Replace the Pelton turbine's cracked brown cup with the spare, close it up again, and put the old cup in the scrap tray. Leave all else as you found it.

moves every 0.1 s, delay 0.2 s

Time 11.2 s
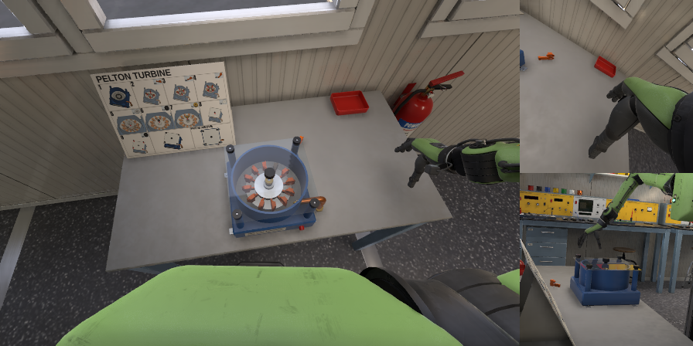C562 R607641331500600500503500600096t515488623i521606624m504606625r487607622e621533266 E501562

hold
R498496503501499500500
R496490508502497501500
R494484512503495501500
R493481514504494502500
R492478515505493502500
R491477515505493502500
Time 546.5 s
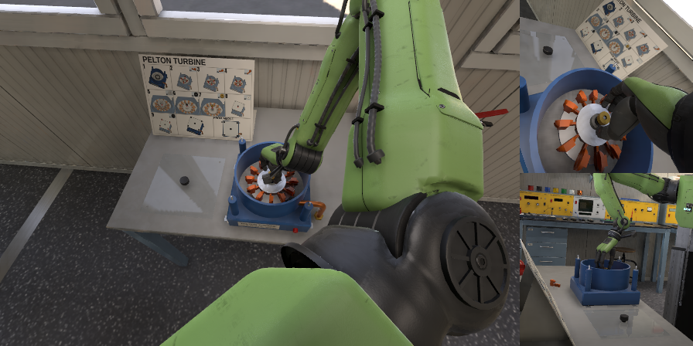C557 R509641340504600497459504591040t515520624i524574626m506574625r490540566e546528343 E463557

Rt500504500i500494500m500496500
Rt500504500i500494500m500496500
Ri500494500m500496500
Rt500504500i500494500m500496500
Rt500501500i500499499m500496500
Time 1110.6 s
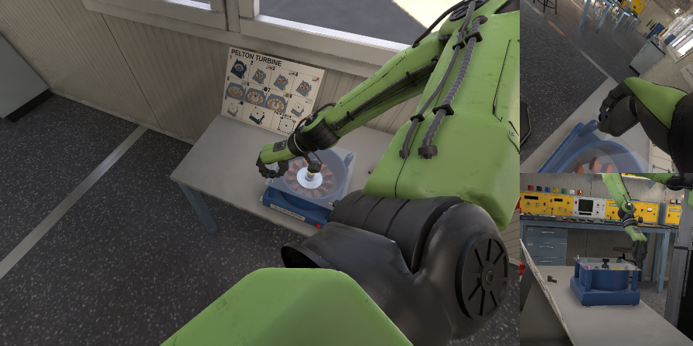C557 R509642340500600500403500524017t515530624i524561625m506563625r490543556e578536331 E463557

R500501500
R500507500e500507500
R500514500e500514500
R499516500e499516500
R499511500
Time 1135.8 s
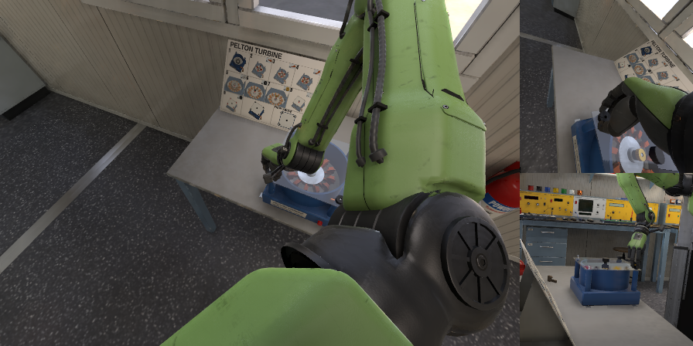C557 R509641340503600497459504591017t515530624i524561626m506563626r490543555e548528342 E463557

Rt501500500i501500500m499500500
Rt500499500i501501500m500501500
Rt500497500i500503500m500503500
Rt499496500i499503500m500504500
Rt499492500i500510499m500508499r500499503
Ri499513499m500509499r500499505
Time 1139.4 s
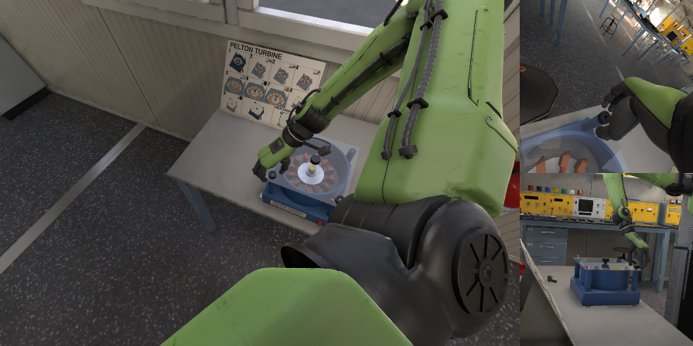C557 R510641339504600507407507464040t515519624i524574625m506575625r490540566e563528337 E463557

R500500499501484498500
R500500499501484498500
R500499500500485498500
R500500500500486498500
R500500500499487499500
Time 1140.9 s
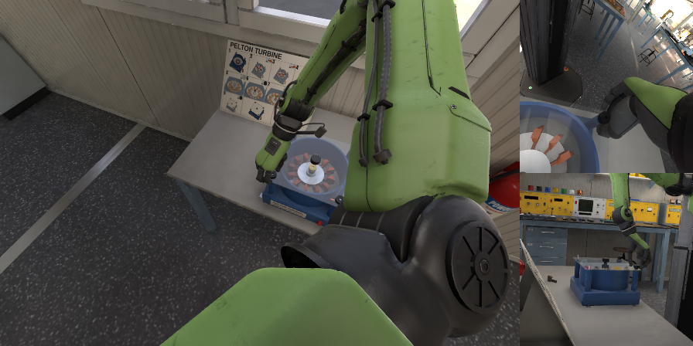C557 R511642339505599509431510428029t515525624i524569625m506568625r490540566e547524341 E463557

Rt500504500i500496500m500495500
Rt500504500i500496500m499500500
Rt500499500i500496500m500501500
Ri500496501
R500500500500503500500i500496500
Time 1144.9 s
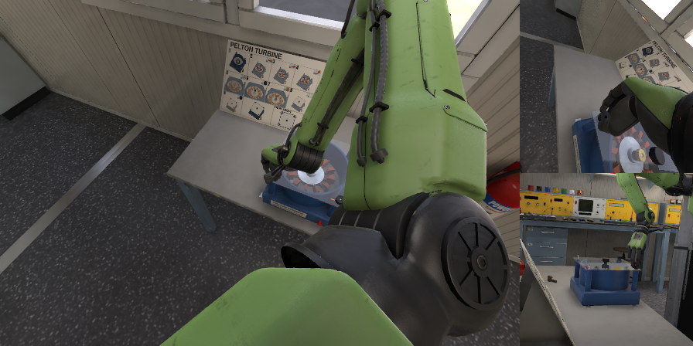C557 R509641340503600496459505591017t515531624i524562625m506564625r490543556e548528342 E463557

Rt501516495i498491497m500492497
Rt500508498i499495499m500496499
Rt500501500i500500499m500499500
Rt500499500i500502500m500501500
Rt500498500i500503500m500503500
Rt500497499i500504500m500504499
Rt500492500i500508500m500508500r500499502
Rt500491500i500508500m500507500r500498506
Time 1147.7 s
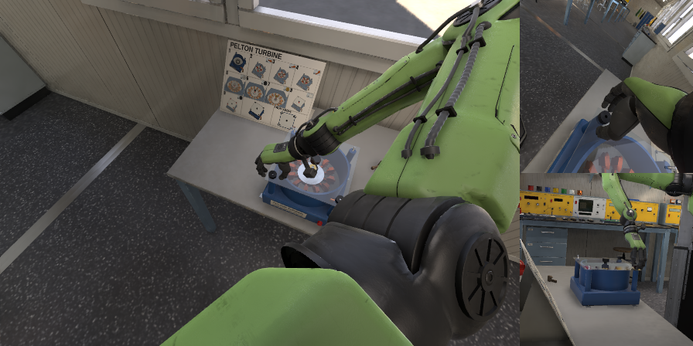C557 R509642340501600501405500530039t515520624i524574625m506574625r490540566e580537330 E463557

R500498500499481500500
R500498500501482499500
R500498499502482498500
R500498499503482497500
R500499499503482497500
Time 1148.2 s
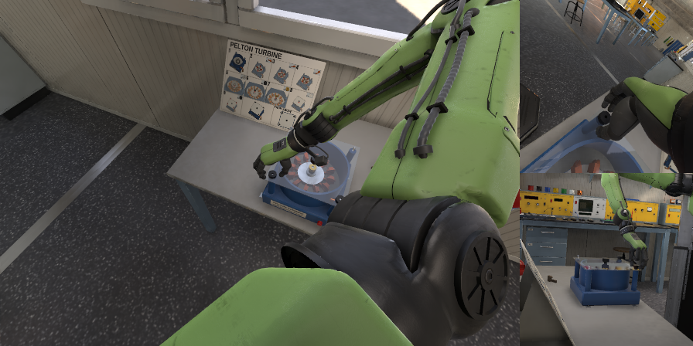C557 R510642339501600501400501496039t515520624i524574625m506574625r490540566e574533333 E463557

R500499500503482497500
R500500500502482498500
R500500499502483498500
R500500499502484497500
R500500499501484497500
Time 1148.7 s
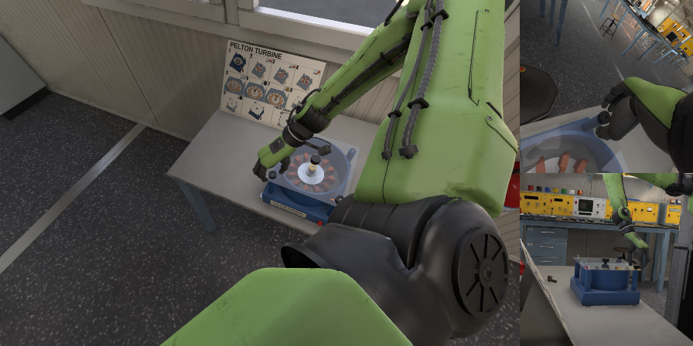C557 R510641339504600507407506464039t515520624i524574625m506574625r490540566e564528337 E463557

R499500500500484498500
R499500501500484498500
R500500501500485498500
R500500500500486499500
R499500499499487499500
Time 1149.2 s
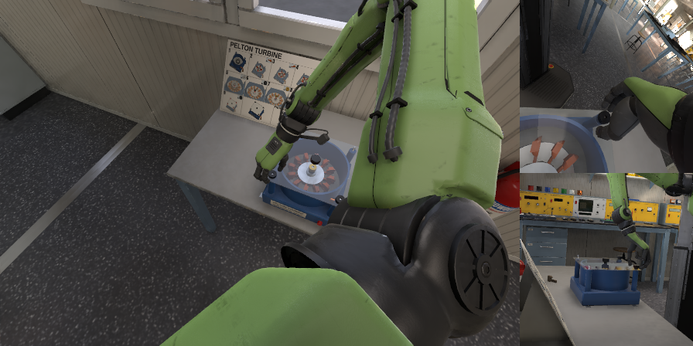C557 R511642340506599509422510439039t515520624i524574625m506574625r490540566e552525340 E463557

R499500499499490499500
R500500500500495500500
hold
R500500500500500500500
Rt500504500i500495500m500495500
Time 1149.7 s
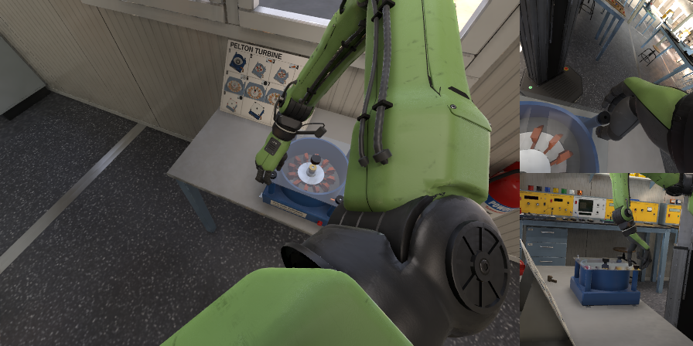C557 R511642339505599510431511428039t515520624i524574625m506574625r490540566e547524341 E463557

hold
Rt500504500i500495500m500495500
Rt500504500i500495500m500495500
Ri500495500m500495500
Rt500503500i500495500m500495500
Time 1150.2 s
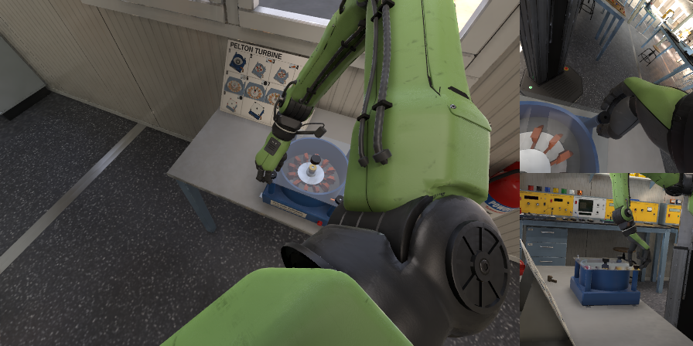C557 R511642339506599510431511428028t515525624i524567625m506568625r490540566e547524342 E463557

Rt500503500i500495500m500495500
Rt500504500i500495500m500500499
Rt500504500i499494500
Rt500504499i499497499m500496498
Rt501511497i498494497m500492498r500500497
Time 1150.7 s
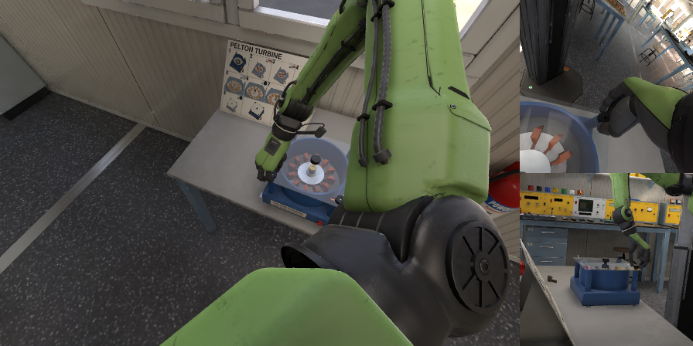C557 R511642339506599510431511428021t515528624i524562626m506565625r490540566e547524342 E463557

hold
R500500501500503500500t501513497i499493498m500492498r500500497
R500500500500508501500t501513496r500500497
R500500500501512501500t501514496i499492498m499492497
R501500500501514501500i498492497r500500497
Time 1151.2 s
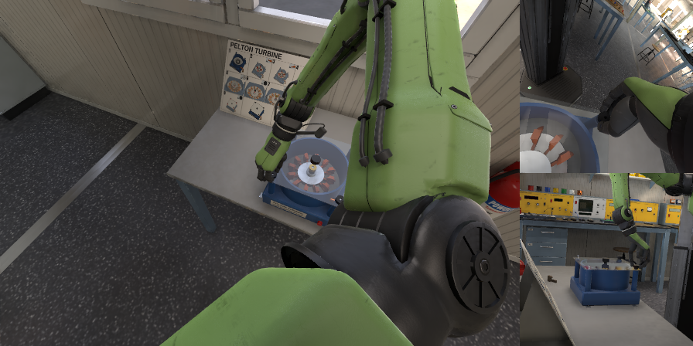C557 R511641339506599509427510432018t515529624i524561626m507563625r490540562e549524341 E463557

R501499500500515501500t501515496m499491497r500501497
R500500500500515502500t502516495i498491497m500491496
R500500501500516502500t503517494i498490496m500489495r500501497
R500499501499516502500t503519493i498489496r500501498
R500500501499517502500t503518494
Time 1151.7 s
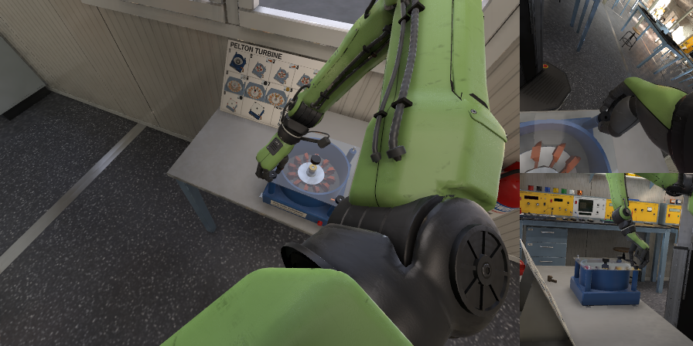C557 R510641339505600508412508454017t514530624i524561625m506563625r490541558e559527339 E463557

R500500501498517502500r500501499
R501500501498518503500
R501500501498518503500
R501500501497518503500
R500501501497518502500
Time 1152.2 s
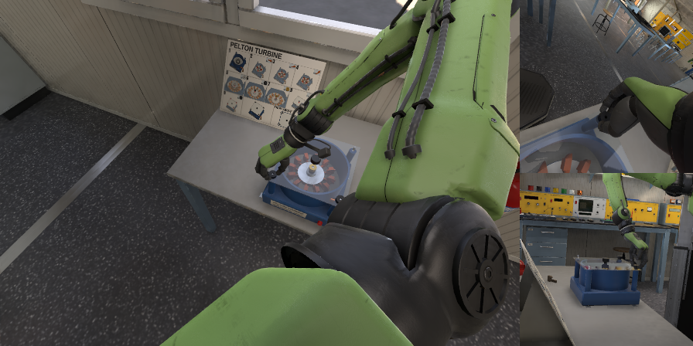C557 R510641339503600504402504481017t515530624i524561625m506563625r490543556e568530336 E463557

R500502501497519502500
R500502500498519502500
R500502500500518501500
R500502500502518499500
R501501500501519499500
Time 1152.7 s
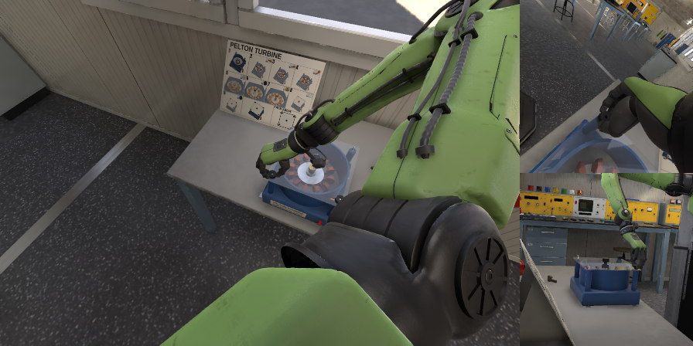C557 R509642340500600499402500517017t515530624i524561625m506563625r490543556e578535331 E463557

R501501500500519500500
R501500501499518501500
R501499501497518501500
R501499501496518500500
R501499501495518498500
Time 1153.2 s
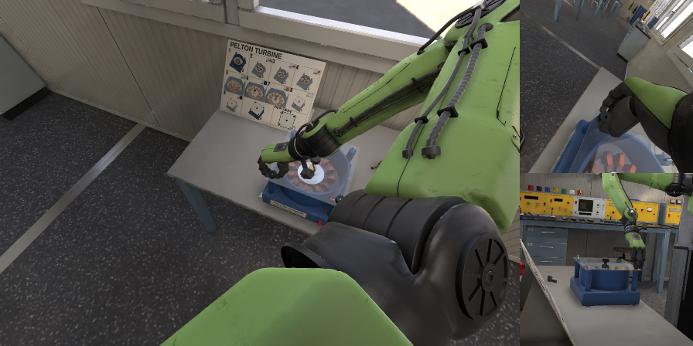C557 R509641340500600498413501549017t515530623i524561625m506563625r490543556e581538329 E463557

R501499501496517497500
R500499501497517496500
R499500500499516495500
R499500500501516495500
R499500499502515496500t500517495m500489496r500501500
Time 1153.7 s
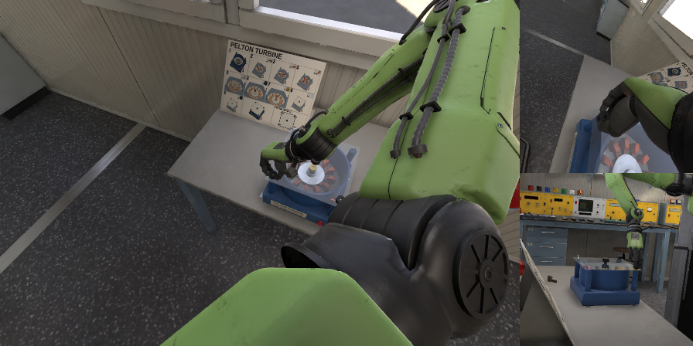C557 R510641340503600491433509573017t517531624i524562626m506563625r490543556e569531335 E463557

R500500499503515498500
R500500498504514499500
R500500498504513500500
R500501498503510501500
hold
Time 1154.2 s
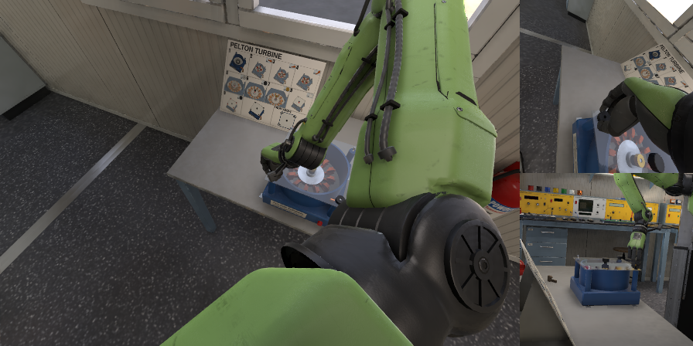C557 R509641340505600496455506589017t516530624i524562625m507563625r490544556e551528341 E463557

hold
R501500499500500500500
hold
Rt500509498i499495499m500494498
Rt500501500i500500501m500499500
Rt500499500i500501500m500501500
Rt500497500i500503500m500503500
Rt500496500i500503499m500503499
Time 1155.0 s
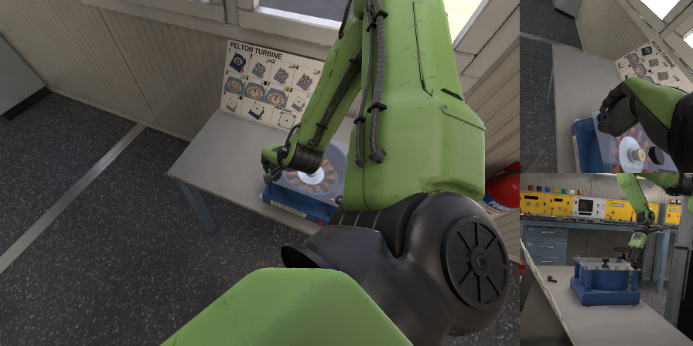C557 R509642340504600497459504591020t515529624i524563626m507564626r490544556e548528342 E463557

Rt500492500i500509499m500508499r500499502
Rt500493500i499510500m500509500r500499505
Rm500506500r500499505
Ri499503500r500499505
Rr500499505
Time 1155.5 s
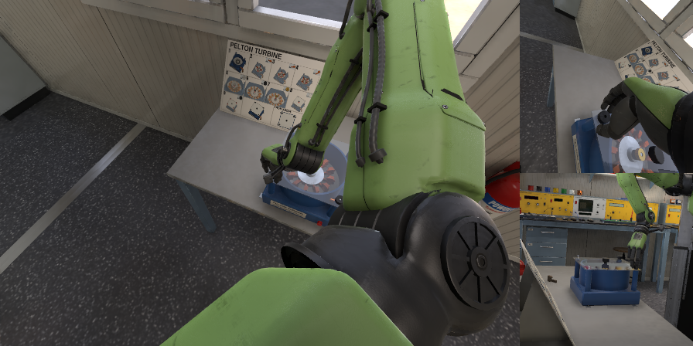C557 R509642340504600497459505591037t515521624i524573626m507573625r490542559e548528342 E463557

R500500500499497500500r500498504
R500500500498492499500r500499503
R500499501497488499500
R500499501497486500500
R500500501497486501500
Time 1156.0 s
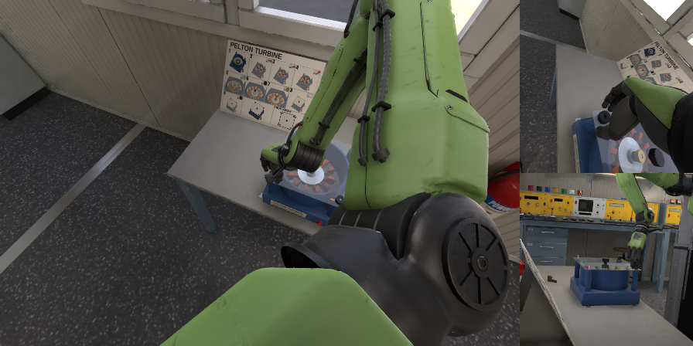C557 R509642340505600495454506589040t515520624i523574625m507574625r490540565e551528342 E463557

R500501501497485503500
R501500500498484504500
R501499500500484505500
R501499499502484505500
R500500499504483504500
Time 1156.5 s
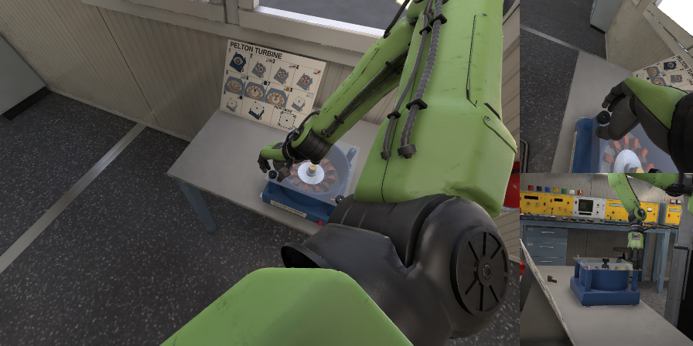C557 R509641340503600492430508571040t515520624i523574625m507574625r490541566e572533334 E463557

R499501499505483503500
R499501499505482501500
R499502499504482499500
R499502500503482499500
R499502500500482500500
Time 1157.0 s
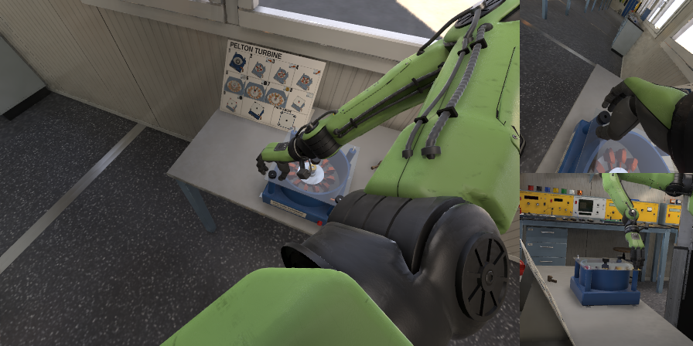C557 R509642340500600499411500545040t515520624i523574625m507574625r490541566e581538329 E463557

R500501500498482501500
R501500500498481501500
R501498500500481500500
R500498499501482499500
R499498498502482498500
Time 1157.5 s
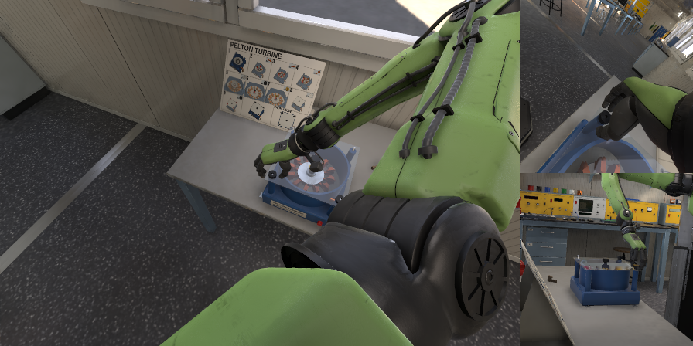C557 R510642340500600499401500513040t515520624i523574625m507574625r490541566e577535331 E463557

R499499499503482497500
R500499500503482497500
R500499500503482497500
R500499499502482497500
R500500499502483497500
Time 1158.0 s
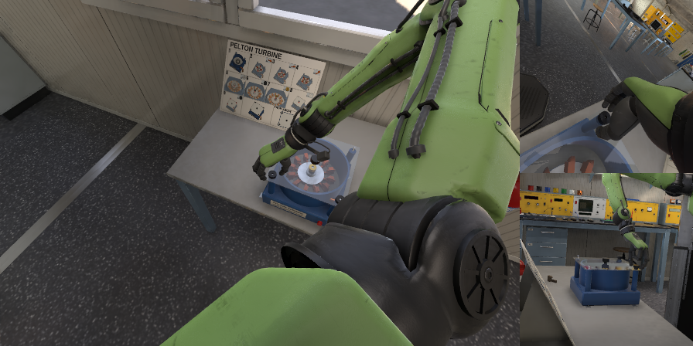C557 R510641339503600504402504480040t515520624i523574625m507574625r490541566e568530336 E463557

R500500499502484498500
R500500499501484498500
R500499500501484498500
R499499500500484498500
R499500500500485498500
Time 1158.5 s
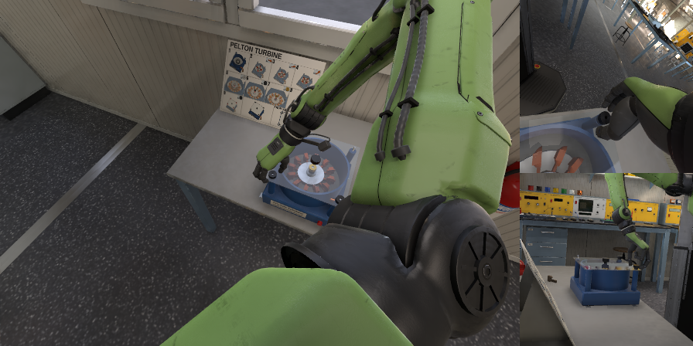C557 R510642339505599509413509451040t515520624i523574625m507574625r490541566e557526339 E463557

R500500500500486498500
R500500500499487499500
R500500500499490500500
hold
hold
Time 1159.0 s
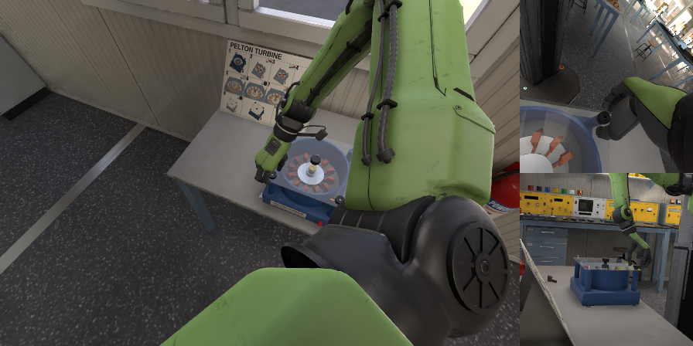C557 R511641339505599509429510430040t515520624i523574625m507574625r490541566e548524341 E463557

hold
Rt500505500i500495500m500495500
hold
Rt500505500i500495500m500495500
Rt500504500i500495500m500495500
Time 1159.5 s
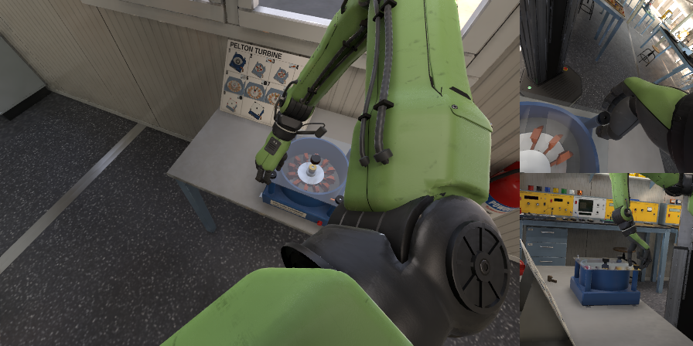C557 R511641339505599509431510429035t515522624i523572625m507572625r490541566e547524341 E463557

Rt500504500i500495500m500495500
Rt500504500i500495500m500495500
Rt500504500i500495500m500495500
Rt500499500i500495500m499500500
R500500500500502500500t500499500i500495500
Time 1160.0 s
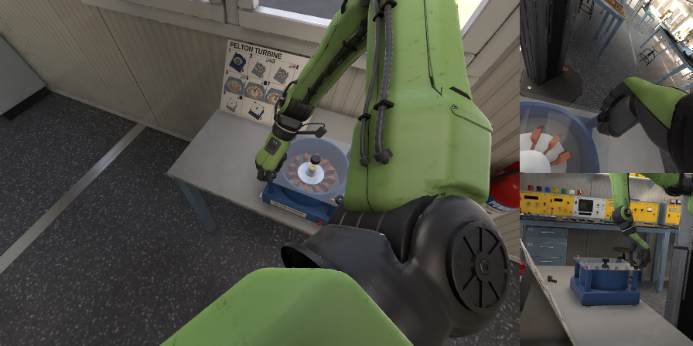C557 R511641339505599509431510429021t515528625i523563625m507565626r490541566e548524341 E463557

R500500500501507500500t500508498i500497499m500495498r500500499
R500500500501512500500t501515496i499494497m500492497r500500497
R500500500501514501500t501511497i499496498m500494498
R500499500500515502500t502512497i499495498r500500497
R500499500500515502500t502513496i499494498m500493497r500500497
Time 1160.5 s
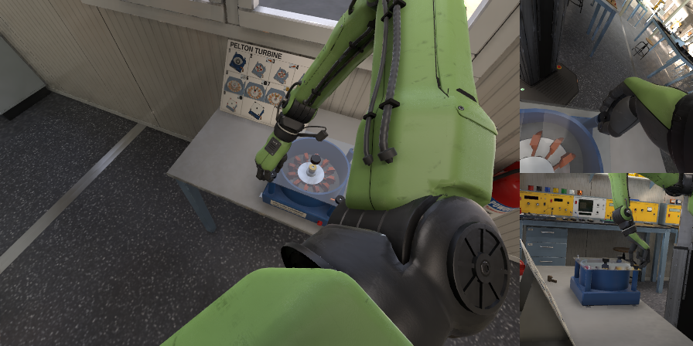C557 R510641339506599509421510440019t514529624i524561625m506563625r490541563e552525340 E463557

R500499500499516502500t502514496i499493498
R500499500499516502500m500492497r500500497
R500499500499517502500
R500499500499517502500t503514496r500501497
R500500500498517503500
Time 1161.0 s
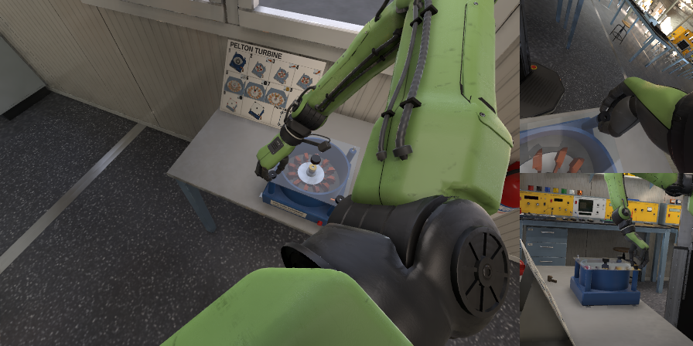C557 R510641339505600506407507465018t515530624i524562625m506564625r490541559e563528337 E463557

R500500501497518503500t503517495i498491497m499490496r500501498
R500500501497518503500r500501498
R500501500497518502500
R500501501497518502500m500490496r500501499
R500502500498519501500
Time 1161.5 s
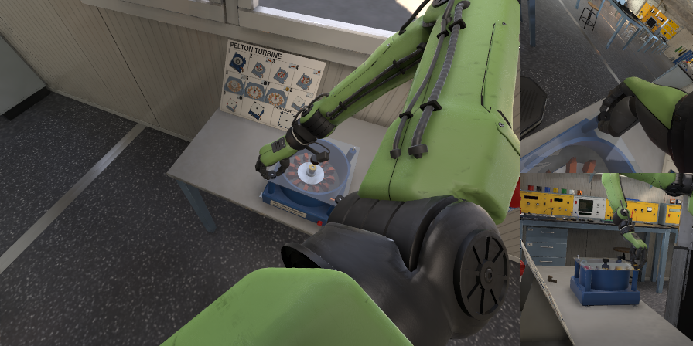C557 R510642339501600501400501497017t515530624i524562625m506563625r490542556e574533333 E463557

R500502500500519501500t503519494i498490497m500490496
R500502499502519500500
R500501500502518499500
R501500500500518499500
R501500501498518500500
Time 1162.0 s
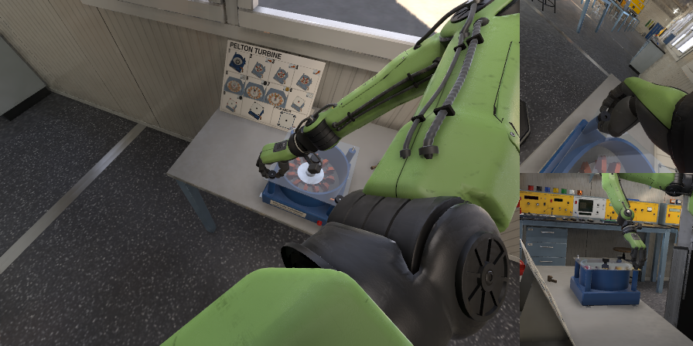C557 R509642340500600501405500531017t515530624i524561625m506563625r490543556e579537330 E463557

R501500501497518501500
R501499500496518500500
R501499500495518499500
R500499501496517497500
R500500500497517495500
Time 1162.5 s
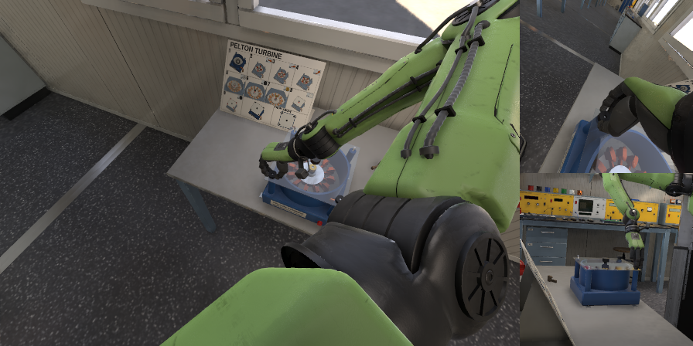C557 R509641340500600494420503560017t516531624i524562626m506563625r490543556e579536330 E463557

R499500500499517495500
R499500500501516495500
R499500499502515497500t500519494i498488496m500489495
R499500499503514498500
R500500499504514499500t500516495i498490496m500491496
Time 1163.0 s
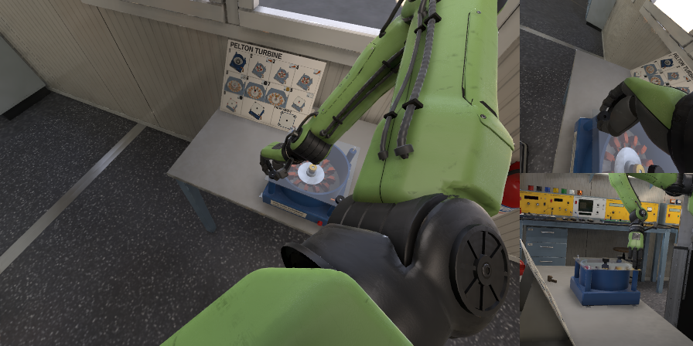C557 R509641340505600492440509579017t517530624i524562626m506563625r490543556e565530337 E463557

R500500498504514500500
R500501498503510501500t501519493i498490496m499490495
hold
R501500499500501500500
hold
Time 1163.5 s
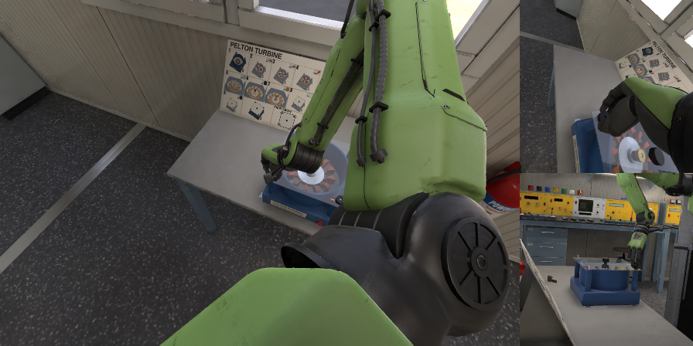C557 R509642340504600497459505591017t515530624i524561625m506563625r490543556e548528342 E463557

hold
Rt501509498i499495499m500494498
Rt499500500i500499500m500499500
Rt500499500i500501500m500501500
Rt500498500i500503500m500503500
Rt500497500i500504500m500504500
Rt500492500i500509500m500508500r500499502
Rt500492500i499509500m500508500r500498506
Rr500498508
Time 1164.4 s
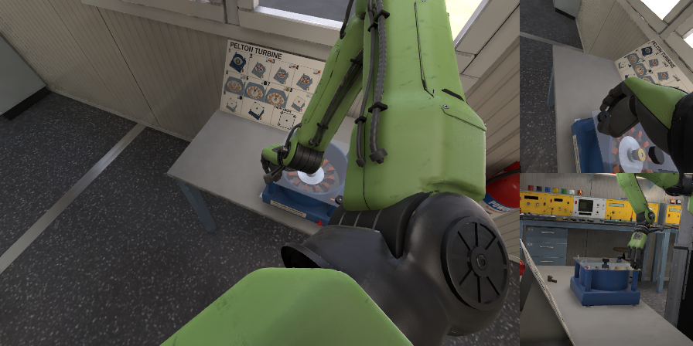C557 R509641340504600497459505591025t515527624i525566625m506567625r490543556e548528342 E463557

Rm500502500r500498506
Rr500499504
R500500500499497499500r500500503
R499499500498492499500
R499499501497488499500
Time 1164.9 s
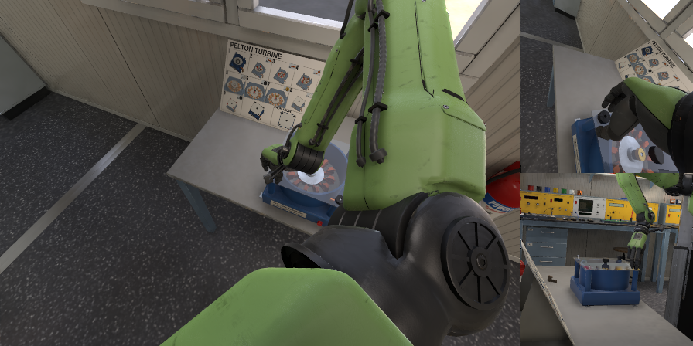C557 R509642340504600496458505591039t515520624i524574625m506574625r490540564e549528342 E463557

R500499501496487500500
R501500501496486501500
R501500501497485502500
R501500500499484504500
R501499500500484505500
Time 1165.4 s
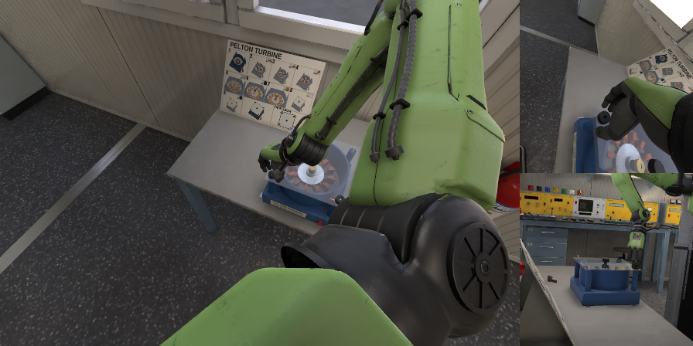C557 R509642340505600492439510579040t515520624i524574625m506574625r490540566e563529338 E463557

R501499499502484505500
R501500499504483504500
R500501499505482503500
R499501499504482501500
R499501499503482499500
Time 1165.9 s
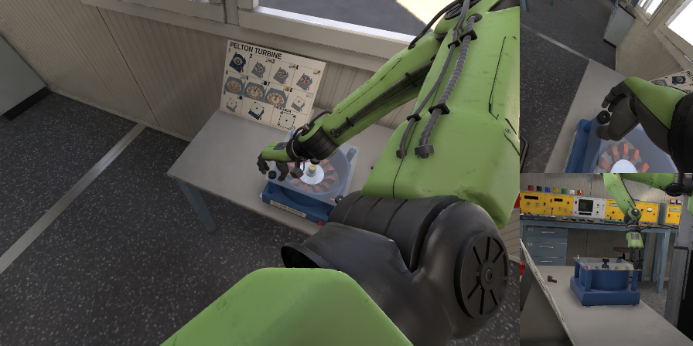C557 R509641340500600496418502557040t515520624i524574625m506574625r490540566e581538329 E463557

R499502500503482499500
R499502500501482500500
R500501500499482501500
R501499500498481501500
R501499500499481500500
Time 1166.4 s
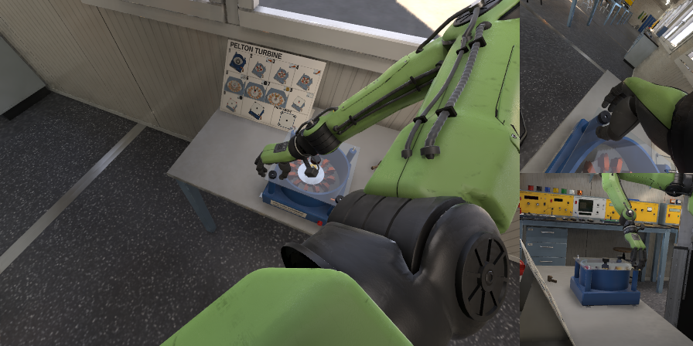C557 R509642340500600501405500530040t515520624i524574625m506574625r490540566e580537330 E463557

R500498500501482499500
R499499499502482498500
R499499499503482497500
R499499499503482497500
R500498499503482497500
